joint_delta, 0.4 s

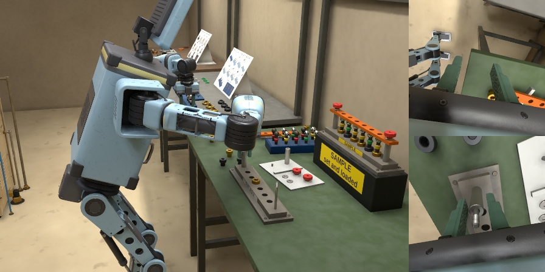R joints 105 43 -86 114 -96 91 -16, 442 -177 86, 0 1 -100, 100 -6 0, 30. L joints 100 79 -73 134 91 -95 -38, 344 342 133, 0 1 -100, 100 -5 0, 46. Torso joints 441. Base. Camera -128 -1566 731, 26 90 -36, 96 -28 0

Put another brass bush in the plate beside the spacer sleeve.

R514500511504517515504505 B500500500
